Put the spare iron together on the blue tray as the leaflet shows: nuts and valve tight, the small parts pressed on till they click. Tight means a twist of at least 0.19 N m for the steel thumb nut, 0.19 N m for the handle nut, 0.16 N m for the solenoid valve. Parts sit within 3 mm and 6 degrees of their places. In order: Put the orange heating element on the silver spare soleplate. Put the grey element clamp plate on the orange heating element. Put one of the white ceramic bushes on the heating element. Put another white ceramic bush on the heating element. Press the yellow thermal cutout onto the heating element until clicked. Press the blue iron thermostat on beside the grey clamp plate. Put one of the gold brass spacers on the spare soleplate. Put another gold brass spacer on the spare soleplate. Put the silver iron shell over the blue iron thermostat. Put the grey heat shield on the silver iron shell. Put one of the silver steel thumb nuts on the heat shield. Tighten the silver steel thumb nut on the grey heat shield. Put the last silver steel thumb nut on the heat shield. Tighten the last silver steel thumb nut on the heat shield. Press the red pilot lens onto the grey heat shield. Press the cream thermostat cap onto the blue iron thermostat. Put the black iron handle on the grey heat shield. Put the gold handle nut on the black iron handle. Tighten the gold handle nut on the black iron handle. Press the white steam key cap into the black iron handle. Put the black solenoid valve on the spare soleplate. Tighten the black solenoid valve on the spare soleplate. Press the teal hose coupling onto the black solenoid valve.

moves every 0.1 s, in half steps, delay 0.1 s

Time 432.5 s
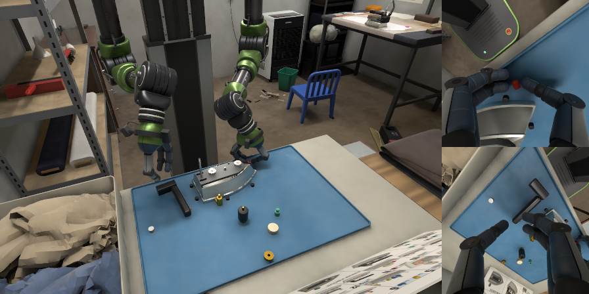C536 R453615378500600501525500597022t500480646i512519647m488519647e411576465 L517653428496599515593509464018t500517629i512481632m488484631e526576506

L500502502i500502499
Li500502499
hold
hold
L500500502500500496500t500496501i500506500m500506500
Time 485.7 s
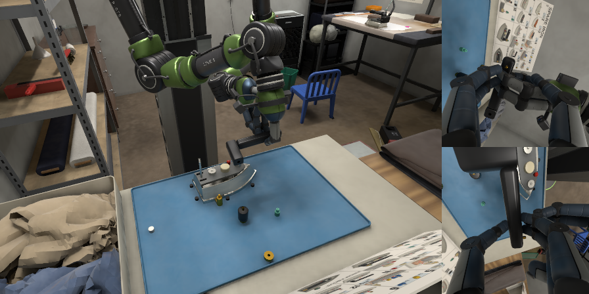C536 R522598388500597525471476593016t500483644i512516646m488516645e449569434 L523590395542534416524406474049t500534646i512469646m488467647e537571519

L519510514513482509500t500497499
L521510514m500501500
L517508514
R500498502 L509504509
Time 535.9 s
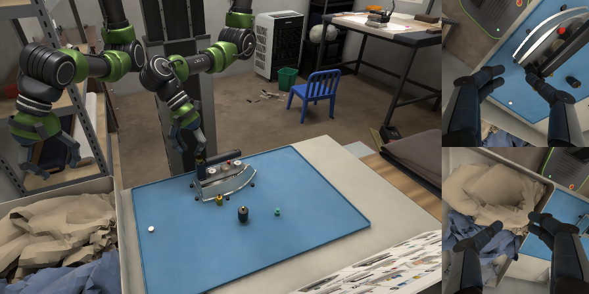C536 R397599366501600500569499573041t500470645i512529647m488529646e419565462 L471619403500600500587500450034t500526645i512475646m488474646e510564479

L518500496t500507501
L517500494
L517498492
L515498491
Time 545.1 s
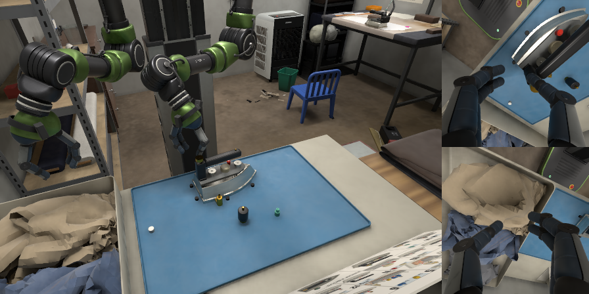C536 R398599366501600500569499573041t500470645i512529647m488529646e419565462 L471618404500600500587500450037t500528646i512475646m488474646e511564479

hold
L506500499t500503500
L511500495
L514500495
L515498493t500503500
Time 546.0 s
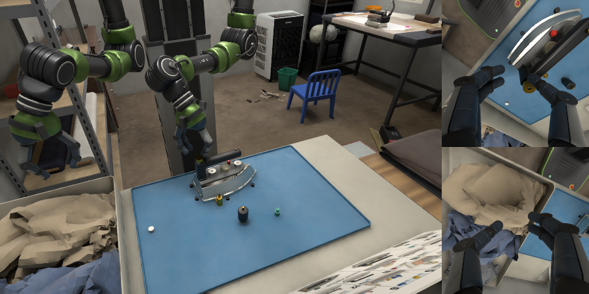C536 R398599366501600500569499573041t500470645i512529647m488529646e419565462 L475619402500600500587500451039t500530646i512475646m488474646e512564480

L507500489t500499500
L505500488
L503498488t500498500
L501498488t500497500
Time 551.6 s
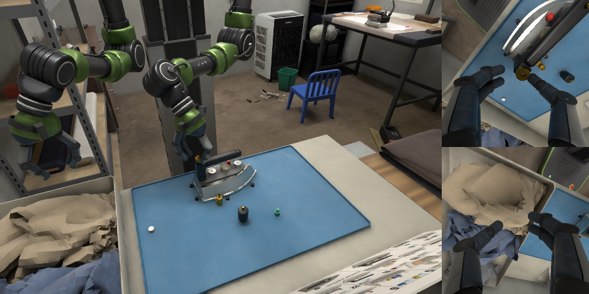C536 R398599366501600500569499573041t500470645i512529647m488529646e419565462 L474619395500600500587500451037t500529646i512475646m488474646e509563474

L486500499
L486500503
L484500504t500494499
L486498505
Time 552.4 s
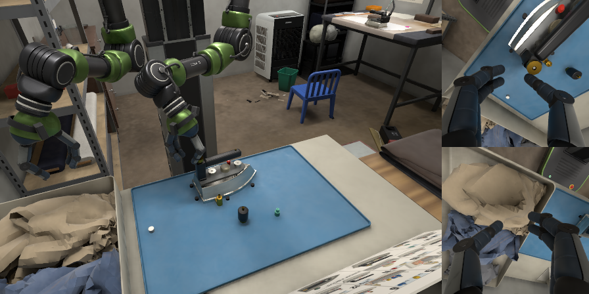C536 R397599366501600500569499573041t500470645i512529647m488529646e419565462 L469619395500600499587500450031t500523645i512475646m488474646e506562473

L491500513t500501500
L493500513t500502500
L495500516t500504500
L497500516t500504501
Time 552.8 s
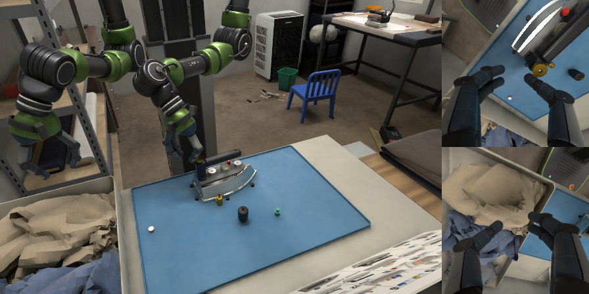C536 R398599366501600500569499573041t500470645i512529647m488529646e419565462 L468619397500600499587500450032t500524645i512475646m488474646e506562473

L498500518t500504501
L500500518
L504500516t500503501
L507500515
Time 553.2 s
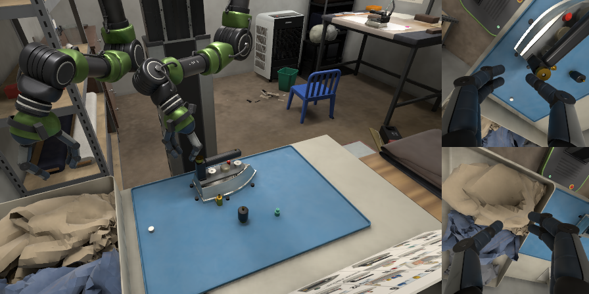C536 R397599366501600500569499573041t500470645i512529647m488529646e419565462 L467619400500600499587500450034t500526645i512475646m488474646e507563475

L509500515
L511502515t500504500
L513502515
L515500511t500505501
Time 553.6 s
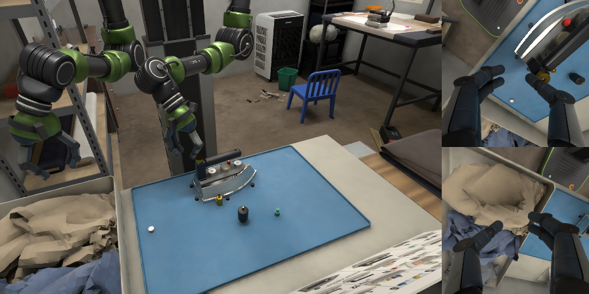C536 R397599366501600500569499573041t500470645i512529647m488529646e419565462 L468619402500600499587500450034t500525645i512475646m488474646e508563477

L515500509
L517500508
L517500508t500507501
L518500504
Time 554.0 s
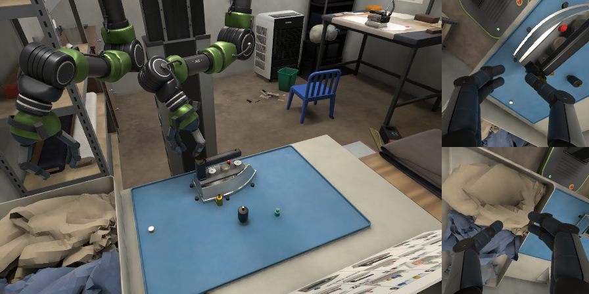C536 R397599366501600500569499573041t500470645i512529647m488529646e419565462 L470619403500600499587500450033t500525645i512475646m488474646e510564479

L518498500
L518498496t500507501
L517498494t500508502
L517498492
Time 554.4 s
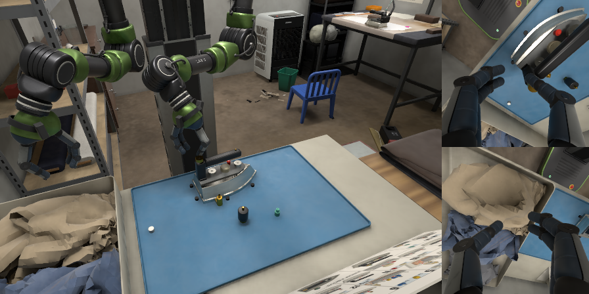C536 R398599366501600500569499573041t500470645i512529647m488529646e419565462 L473619403500600500587500451036t500528646i512475646m488474646e511564479

L515498489
L511498489
L507498489t500502500
L505496488t500499499
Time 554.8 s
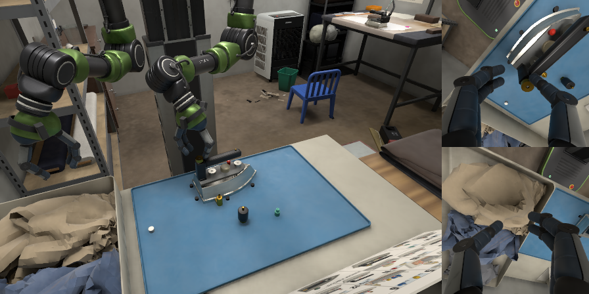C536 R398599366501600500569499573041t500470645i512529647m488529646e419565462 L475619401500600500587500451042t500534647i512475646m488474646e512564479

L505498488t500497499
L505498490t500496499
L503500490t500496499
L499500490t500495499
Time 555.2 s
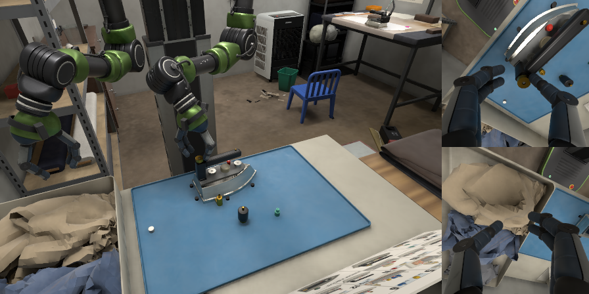C536 R398599366501600500569499573041t500470645i512529647m488529646e419565462 L476618399500600500587500451039t500531646i512475646m488474646e511564478

L497500488
L497498488t500495500
L497498490t500495500
Lt500495499
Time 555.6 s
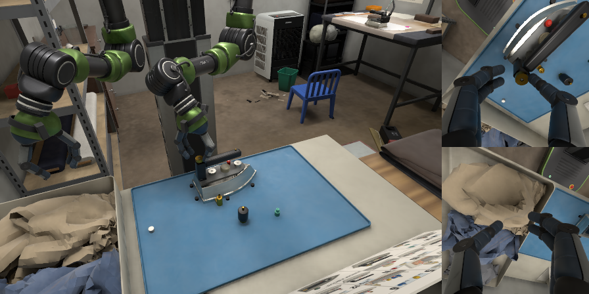C536 R398599366501600500569499573041t500470645i512529647m488529646e419565462 L476619396500600500587500451037t500529646i512475646m488474646e510563476

Lt500495499
Lt500495499
Lt500495499
Lt500494499
L494500499
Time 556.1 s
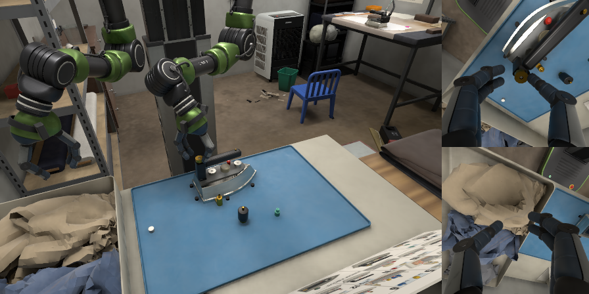C536 R398599366501600500569499573041t500470645i512529647m488529646e419565462 L476619396500600500587500451037t500528646i512475646m488474646e510563476

L490500497
L486502495t500494499
L486502495
L486502495
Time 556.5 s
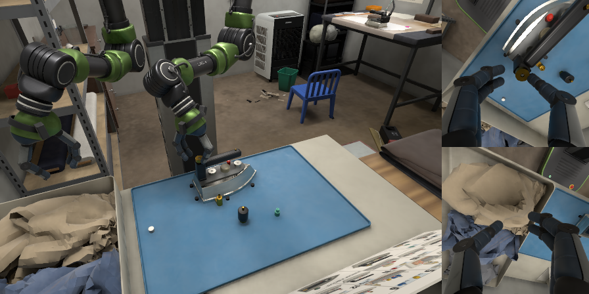C536 R398599366501600500569499573041t500470645i512529647m488529646e419565462 L474619395500600499587500451037t500528646i512475646m488474646e509563475

L486502499
L484500503t500493498
L484500504
L485500507
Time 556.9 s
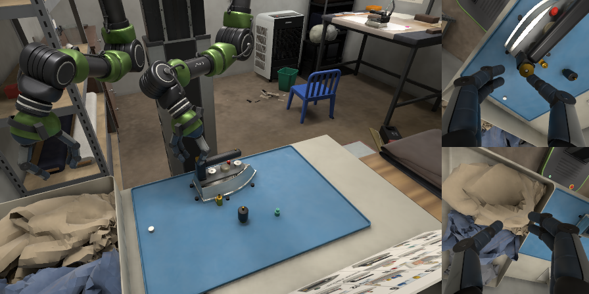C536 R398599366501600500569499573041t500470645i512529647m488529646e419565462 L472619394500600499587500450035t500526645i512475646m488474646e507562473

L487500509
L489500513
L489500513t500497500
L491500515500500500500t500499500
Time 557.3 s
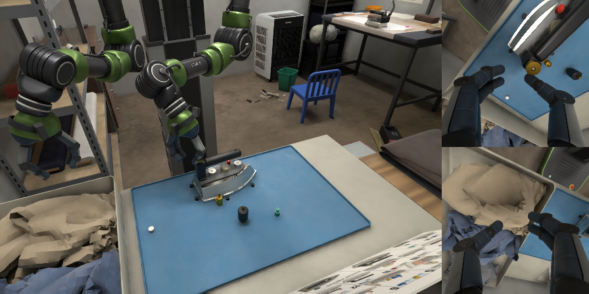C536 R397599366501600500569499573041t500470645i512529647m488529646e419565462 L469619395500600499587500450031t500523644i512475646m488474646e506562473

L491500515
L493500515t500501500
L495500516t500503501
L499498514t500504501
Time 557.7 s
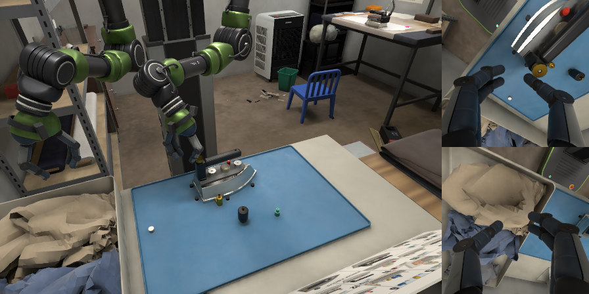C536 R398599366501600500569499573041t500470645i512529647m488529646e419565462 L468619397500600499587500450032t500523645i512475646m488474646e506562474

L499498514
L501500514t500503500
L503500516t500504500
L504500516
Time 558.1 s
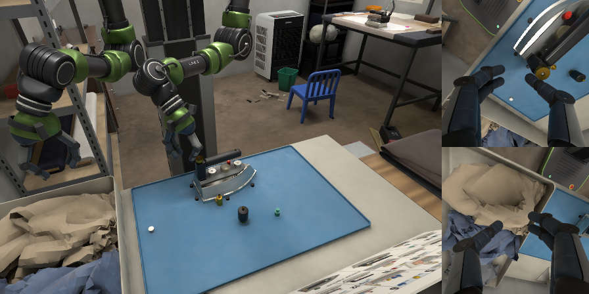C536 R397599366501600500569499573041t500470645i512529647m488529646e419565462 L467619399500600499587500450033t500525645i512475646m488474646e507562475

L508500519t500504501
L510500517
L510502517t500505501
L511502515
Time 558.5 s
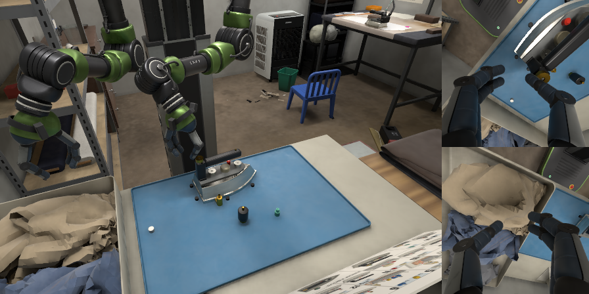C536 R397599366501600500569499573041t500470645i512529647m488529646e419565462 L468619401500600499587500450034t500525645i512475646m488474646e508563477

L513502513t500505501
L515502509t500506502
L517500508
L518500506
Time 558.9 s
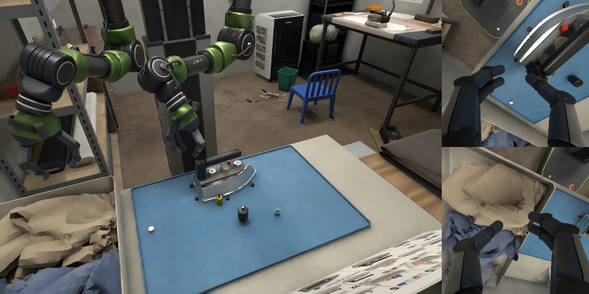C536 R397599366501600500569499573041t500470645i512529647m488529646e419565462 L470619403500600499587500450034t500526645i512475646m488474646e510564478

L518502504
L518502500t500506501
L516502496t500506501
L517500494
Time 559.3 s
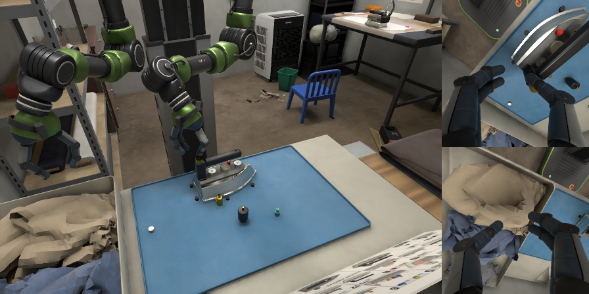C536 R398599366501600500569499573041t500470645i512529647m488529646e419565462 L473619403500600500587500450035t500527646i512475646m488474646e511564480

L515500493t500506501
L515500491
L513500487
L511500487
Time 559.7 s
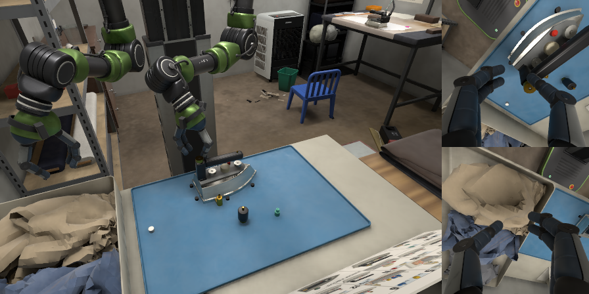C536 R398599366501600500569499573041t500470645i512529647m488529646e419565462 L475619402500600499587500450039t500530646i512475646m488474646e512564480

L509500487
L509502487t500501500
L505500486
L501500486t500500499
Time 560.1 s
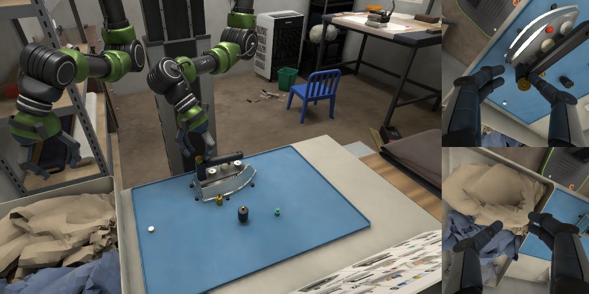C536 R398599366501600500569499573041t500470645i512529647m488529646e419565462 L476619399500600499587500450039t500531646i512475646m488474646e512564479

L499500486t500499499
L499498486
L499498486t500498500
L495496489t500497500
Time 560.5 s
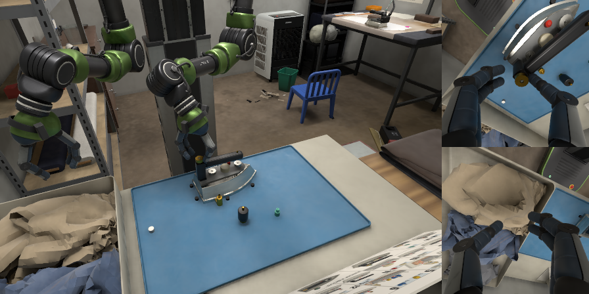C536 R398599366501600500569499573041t500470645i512529647m488529646e419565462 L476619396500600499587500450038t500530645i512475646m488474646e510563477

L493496491
L489496493t500497500
L488498495
L488498497t500496500
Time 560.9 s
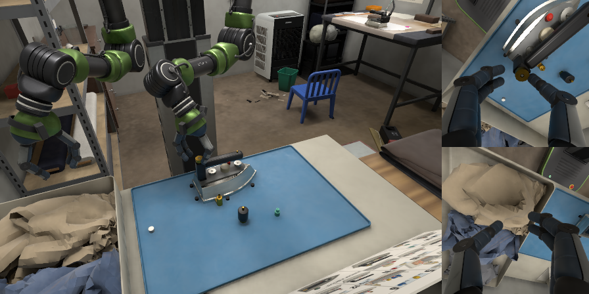C536 R398599366501600500569499573041t500470645i512529647m488529646e419565462 L474619395500600499587500450038t500529646i512475646m488474646e509563475

L488498499
L486498501
L484498503t500495499
L484498504t500494499
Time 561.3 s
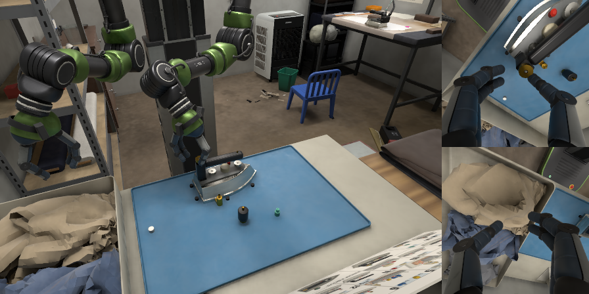C536 R398599366501600500569499573041t500470645i512529647m488529646e419565462 L472619394500600499587500450038t500530646i512475646m488474646e508562474

L483500506
L485500511t500493498
L487502513
L491502515
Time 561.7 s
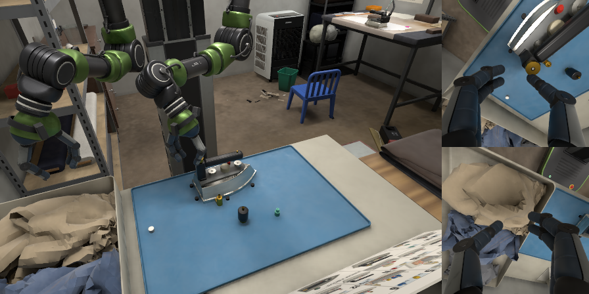C536 R397599366501600500569499573041t500470645i512529647m488529646e419565462 L469619395500600499587500450034t500526645i512475646m488474646e507562473

L491502515t500496499
L493502515
L497500516
L499500516t500502501
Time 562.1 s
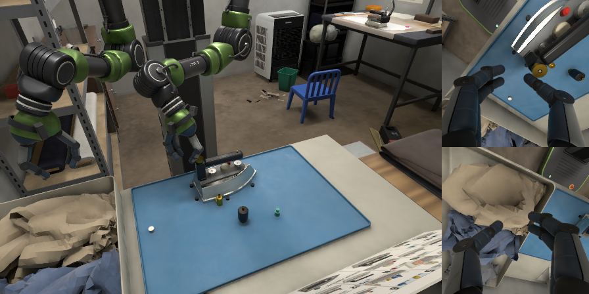C536 R398599366501600500569499573041t500470645i512529647m488529646e419565462 L468619397500600499587500450031t500523644i512475646m488474646e506562474

L499498514t500504501
L499500516t500505501
L503500516t500505501
L504500516
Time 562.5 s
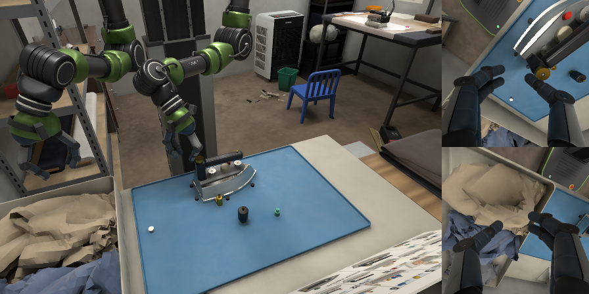C536 R397599366501600500569499573041t500470645i512529647m488529646e419565462 L467619399500600499587500450033t500525645i512475646m488474646e507563475

L508500517t500504501
L510500517t500505501
L510500517
L513500515
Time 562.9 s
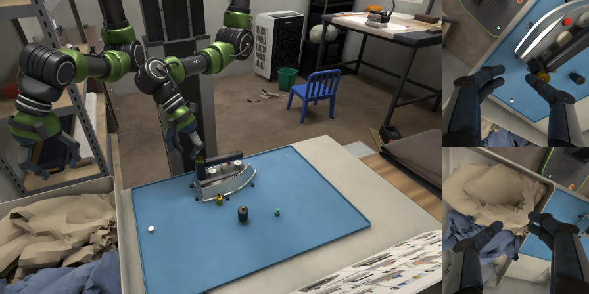C536 R397599366501600500569499573041t500470645i512529647m488529646e419565462 L468619401500600499587500450034t500525645i512475646m488474646e508563477

L515500511t500506501
L517500510
L517500508
L518502506t500506501
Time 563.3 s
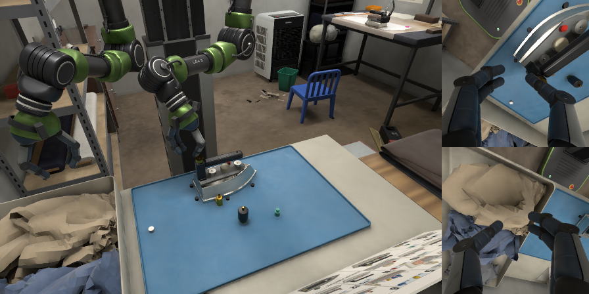C536 R397599366501600500569499573041t500470645i512529647m488529646e419565462 L470619403500600499587500450035t500526645i512475646m488474646e510564479

L516500503
L516500499t500505501
L516500496
L517500494t500505501
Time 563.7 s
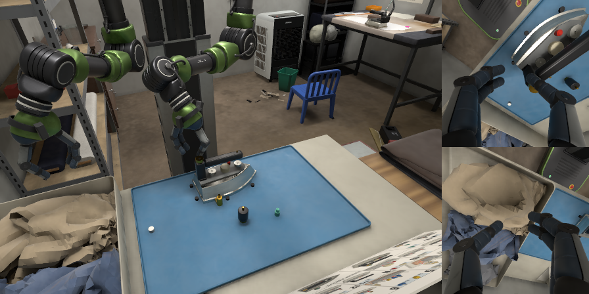C536 R398599366501600500569499573041t500470645i512529647m488529646e419565462 L473619404500600500587500450036t500527645i512475646m488474646e511564480

L517500494
L513498491
L511500489
L509500487t500501500
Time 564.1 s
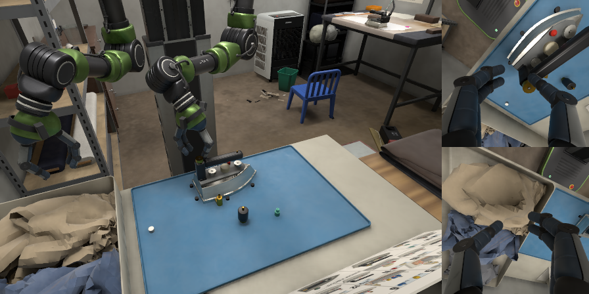C536 R398599366501600500569499573041t500470645i512529647m488529646e419565462 L475619402500600499587500450039t500531646i512475646m488474646e512564480

L509500489
L507500489t500499500
L505500488t500499500
L501500486t500498500
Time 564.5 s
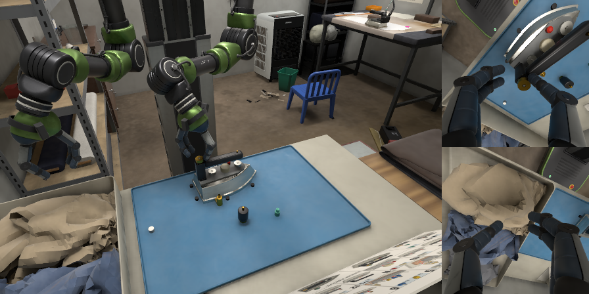C536 R398599366501600500569499573041t500470645i512529647m488529646e419565462 L476619399500600499587500450038t500530646i512475646m488474646e512564479

L499498488t500498500
L497498488t500497500
L497498488
L495498489
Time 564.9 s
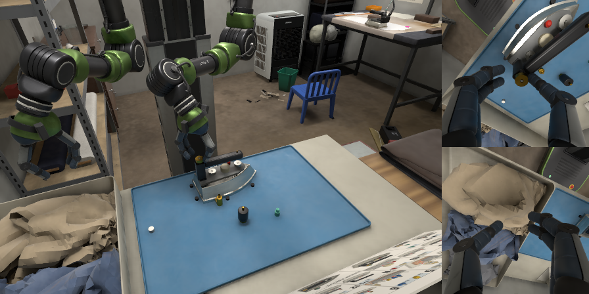C536 R398599366501600500569499573041t500470645i512529647m488529646e419565462 L476619397500600499587500450038t500529646i512475646m488474646e510563477

L491498491t500497499
L489498493t500496499
L488498495
L488500497t500496499
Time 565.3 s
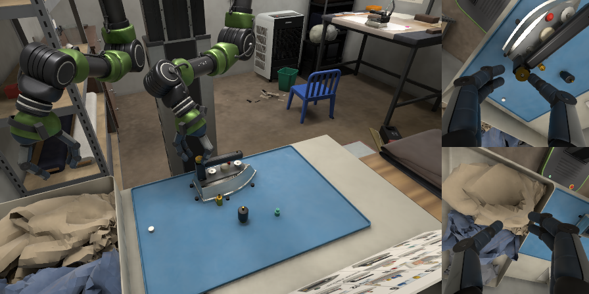C536 R398599366501600500569499573041t500470645i512529647m488529646e419565462 L475619395500600499587500450037t500529646i512475646m488474646e509563475

L488500501t500495499
L486500503
L486498505
L485498507t500494499
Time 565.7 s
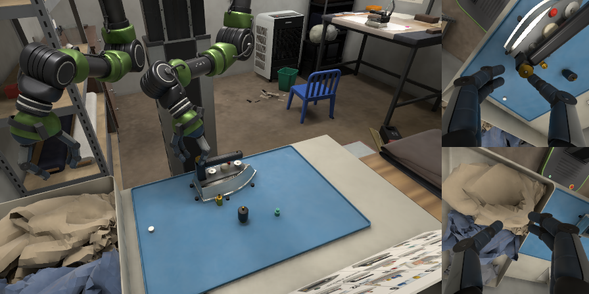C536 R398599366501600500569499573041t500470645i512529647m488529646e419565462 L472619394500600499587500450038t500529646i512475646m488474646e508562474

L485500509
L485500513t500493498
L487500515
L488500517t500492498
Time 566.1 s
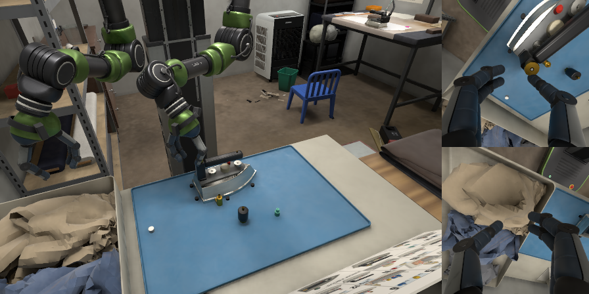C536 R398599366501600500569499573041t500470645i512529647m488529646e419565462 L470619395500600499587500450037t500529646i512475646m488474646e507562473

L488502517
L492502519t500495499
L496500518t500499500
L500498518t500502501
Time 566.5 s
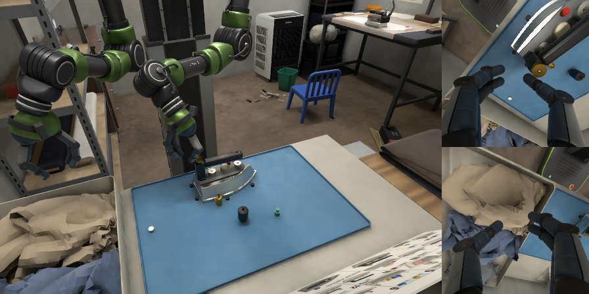C536 R397599366501600500569499573041t500470645i512529647m488529646e419565462 L468619398500600499587500450030t500521644i512475646m488474646e506562474

L501498516t500503501
L499498514t500504501
L501498514t500505501
L505498514t500505501
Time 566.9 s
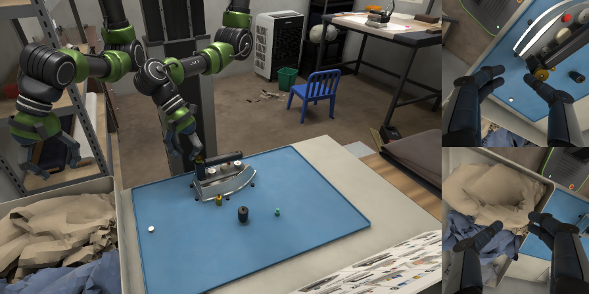C536 R397599366501600500569499573041t500470645i512529647m488529646e419565462 L467619400500600499587500450032t500524645i512475646m488474646e507563475

L507500515t500505501
L509500515t500505501
L511502515t500506501
L513500513t500507501
